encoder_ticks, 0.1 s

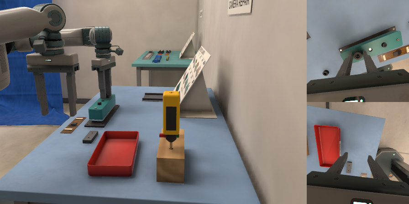R joints 106 74 -92 115 -80 100 -38, 486 -450 149, 0 0 -100, -98 19 0, 74. L joints 92 11 -86 92 91 -94 57, 585 -42 83, 0 0 -100, -42 -91 0, 39. Torso joints 569. Camera 695 -1205 402, 8 95 -30, 100 -9 0
3258,2893,997,3355,1133,3186,1621,74,3089,2168,1069,3091,3086,975,2692,39,569

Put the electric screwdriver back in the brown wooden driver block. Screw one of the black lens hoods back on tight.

3259,2892,997,3354,1134,3187,1621,74,3092,2167,1067,3089,3089,977,2754,0,569
